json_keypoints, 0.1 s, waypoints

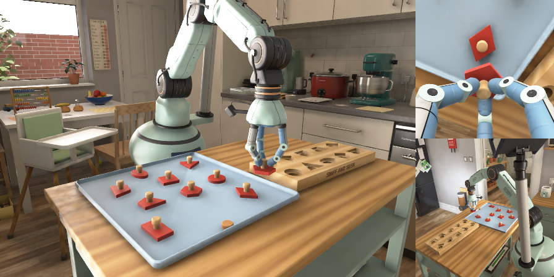R 566 -108 984, 0 -1 -100, 2 100 -1, 13, tips 0 -16 146, 11 6 146, -13 8 146. Base. Camera 1022 -637 1224, -76 59 -26, 61 79 0
{"arm": {"points": [565.4, -107.6, 1104.4, 565.4, -125.0, 984.5, 566.2, -91.9, 984.3], "thumb": [0.0, -15.5, 146.0], "index": [11.4, 6.4, 146.1], "middle": [-12.8, 7.8, 146.3]}, "base": [0.0, 0.0, 0.000]}

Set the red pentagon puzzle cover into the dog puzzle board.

{"arm": {"points": [567.2, -8.2, 1104.4, 567.1, -18.9, 984.4, 567.7, 2.0, 984.4], "thumb": [0.0, -6.0, 141.3], "index": [-1.4, -1.4, 138.4], "middle": [0.1, 0.5, 139.2]}, "base": [0.2, -0.1, -0.001]}
